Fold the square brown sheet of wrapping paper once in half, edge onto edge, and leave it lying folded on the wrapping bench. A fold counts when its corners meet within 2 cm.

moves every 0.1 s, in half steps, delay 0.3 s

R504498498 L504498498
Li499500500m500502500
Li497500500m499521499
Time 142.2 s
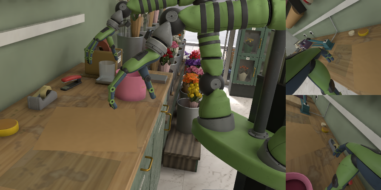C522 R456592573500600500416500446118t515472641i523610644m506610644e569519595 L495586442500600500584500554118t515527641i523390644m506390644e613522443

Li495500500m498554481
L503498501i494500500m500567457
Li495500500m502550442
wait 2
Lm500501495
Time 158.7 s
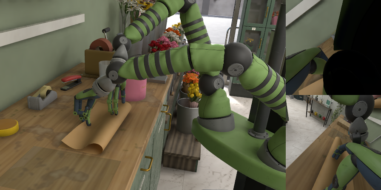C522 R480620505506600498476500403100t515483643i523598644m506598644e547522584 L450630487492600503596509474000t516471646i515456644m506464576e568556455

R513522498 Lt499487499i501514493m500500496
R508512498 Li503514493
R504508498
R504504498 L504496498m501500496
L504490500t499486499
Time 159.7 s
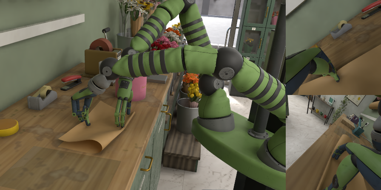C522 R486632503500600500478500403099t515483643i523598644m506598644e546523584 L449630489500600499598499478000t517471646i517457645m507464572e565559459

Lm500500497
hold
Ri500501500 Li501507497m500500498
Rt500500501m500501501 L504488500t499504502i500495501m500501500
L504476498t498528502i497465504m500500502
L508460494t499549496i497442500m500502507
L514452487t499548493i499446498m500500506
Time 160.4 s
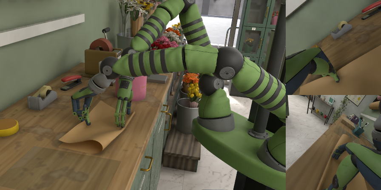C522 R486632503500600500478500402100t515483642i523598644m506598643e546523584 L449630488500600500598500478000t516472646i515457645m506464571e565559459

L527458478500506500500t500528493i503467495m500501507
L540474472500514500500t500512496
Rt501500499 L547490468501520497500
L547496473501524497500
L544500476501524497500
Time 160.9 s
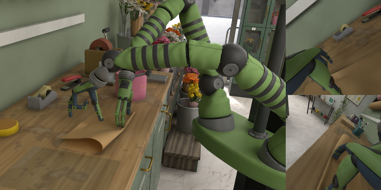C522 R486632504500600500478500402100t515483643i523598644m506598644e546523584 L451622487500600500597500477076t515522643i513396645m506466578e568555458

L546506480499524498500
L537520484499516498500
Rt499500500m499501500 L524538490
L512546497
L508544498
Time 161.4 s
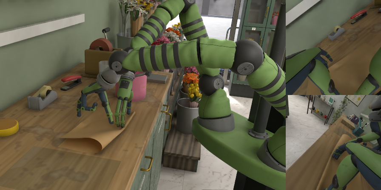C522 R486632503500600500478500402100t516483642i523599644m506598644e546523584 L460622481501600500593499462082t515526641i515391644m506466581e574550446

Rm500501501 L505528497
L505514496
L502502486501498502500
L505498473502494504500
L505496451503488505500
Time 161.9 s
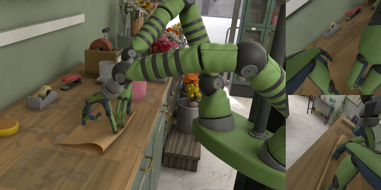C522 R486632503500600500478500402100t515483642i523599644m506598643e546523584 L464631480502600499591498458082t515526641i515391644m506466581e574551443

Ri501500501 L505498433503484505500
L499498420502484504500
Ri501500500 L494498419501484502500
L487498418501486502500
L483498419501486502500
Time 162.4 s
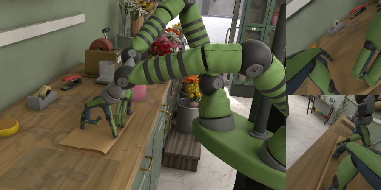C522 R486632503500600500478500402100t515483642i523599644m506598644e546523584 L464631472499600500593501463082t515526641i515391644m506466581e577549440

L483498428501490502500
L483498442500492500500
L489502463
L496504482
hold
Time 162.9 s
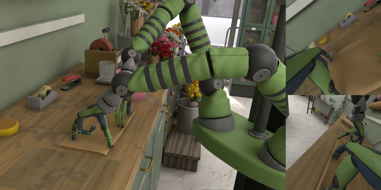C522 R486632503500600500478500402100t515483642i523599644m506598644e546523584 L461631454498600501596502474082t515526641i515391644m506466581e577551434

L503502501
hold
hold
Rm499502500 L503498501
Ri500499500
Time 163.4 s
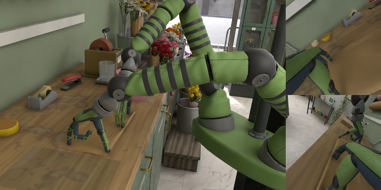C522 R486632503500600500478500402100t515483642i523599644m506598644e546523584 L459632449499600501597502475082t515526641i515391644m506466581e576553432

R503496501t500498501i500501500m499504500 L503490501
R503478501i500502500m500504500 L503468501
R502454499 L502440499
R502426499m501500500 L505412497
R503410501m500498500 L509396491
R509404505m500498500 L521392479
R519406511 L533396462
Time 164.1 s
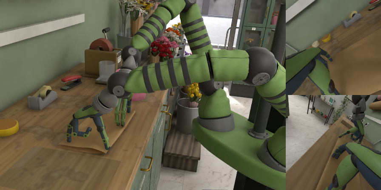C522 R486629503500600500478500402105t515481643i523600644m506602644e547522584 L459628450499600501597502475082t515526641i515391644m506466581e577552433

R529410519 L545406447
R537416526 L554418436
R544422532 L560432427
R547428533 L560442427
R544440532 L556454431
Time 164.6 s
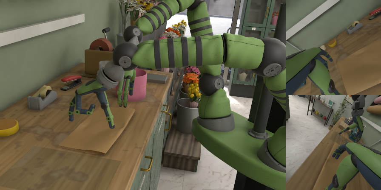C522 R489609505500600500478500402103t515482643i523600644m506600644e559519589 L464605444498600501597502475082t515526641i515391644m506466581e584545431

R535456527 L544468448
R521476516 L527484469
hold
hold
R502498499
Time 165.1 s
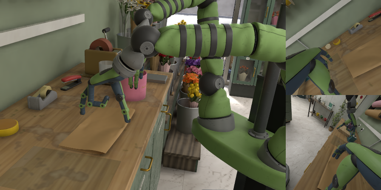C522 R498594512500600500478500402103t515482643i523600644m506600644e573518596 L476593429498600501597502475082t515526641i515391644m506466581e596539424

hold
hold
hold
hold
hold
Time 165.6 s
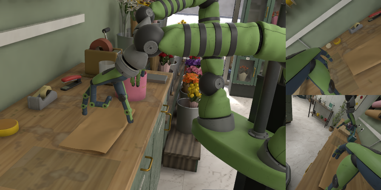C522 R499592513500600501478501402103t515482643i523600644m506600644e574518596 L477592427498600501597502475082t515526641i515391644m506466581e597539424

hold
hold
hold
hold
hold
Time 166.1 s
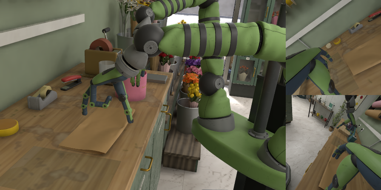C522 R499592513500600501478501402103t515482643i523600644m506600644e574518596 L477592427499600501597502475082t515526641i515391644m506466581e597539424

done
